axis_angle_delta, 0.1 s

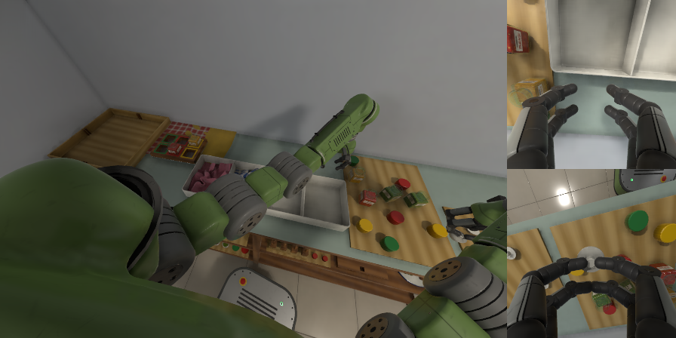R 520 -462 148, 0 0 -100, 0 100 0, 8, tips 18 -12 130, 18 12 130, -18 6 128, -18 -6 128. L 646 -65 125, 0 0 -100, -26 96 0, 42, tips 19 29 147, 18 -29 147, -18 -29 147, -18 29 147. Base. Head 26 53. Camera 102 30 677, 54 26 -80, 43 -90 0

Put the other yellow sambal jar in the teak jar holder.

right position: 0.0 0.1 0.1; gripper: 0.0; thumb: 0.0 0.6 -0.3; index: 0.0 -1.2 -0.7; middle: 0.0 -0.5 -0.3; ring: 0.0 0.5 -0.3
left position: -0.1 0.1 0.0; gripper: 4.2; thumb: 0.0 0.1 -0.1; index: 0.0 0.0 0.0; middle: 0.0 0.0 0.0; ring: 0.0 0.1 0.0
base: 0.1 -0.3 0.0
